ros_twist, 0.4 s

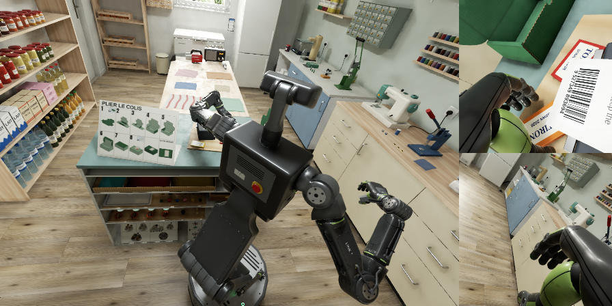R 391 -341 1013, 36 21 -91, 78 45 42, 47, tips 15 16 125, 21 77 125, 4 78 125, -12 78 121, -28 80 109. L 405 550 900, 0 0 -100, -25 97 0, 67, tips 15 -6 124, 21 -88 126, 4 -87 125, -12 -88 122, -28 -91 109. Base. Camera -546 -270 1701, 61 47 -63, 68 -72 12

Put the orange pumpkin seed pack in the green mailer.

right_twist: {linear: {x: 0.000, y: 0.000, z: 0.000}, angular: {x: 0.00, y: 0.00, z: 0.00}}
right_gripper: {position: 0.047}
right_thumb: {thumb_x: 0.000, thumb_y: 0.000, thumb_z: 0.000}
right_index: {index_x: 0.000, index_y: 0.000, index_z: 0.000}
right_middle: {middle_x: 0.000, middle_y: 0.000, middle_z: 0.000}
right_ring: {ring_x: 0.000, ring_y: 0.000, ring_z: 0.000}
right_little: {little_x: 0.000, little_y: 0.000, little_z: 0.000}
left_twist: {linear: {x: 0.001, y: 0.001, z: -0.030}, angular: {x: 0.00, y: 0.00, z: 0.00}}
left_gripper: {position: 0.067}
left_thumb: {thumb_x: 0.000, thumb_y: 0.000, thumb_z: 0.000}
left_index: {index_x: 0.000, index_y: 0.000, index_z: 0.000}
left_middle: {middle_x: 0.000, middle_y: 0.000, middle_z: 0.000}
left_ring: {ring_x: 0.000, ring_y: 0.000, ring_z: 0.000}
left_little: {little_x: 0.000, little_y: 0.000, little_z: 0.000}
cmd_vel: {linear: {x: 0.000, y: 0.000}, angular: {z: 0.000}}
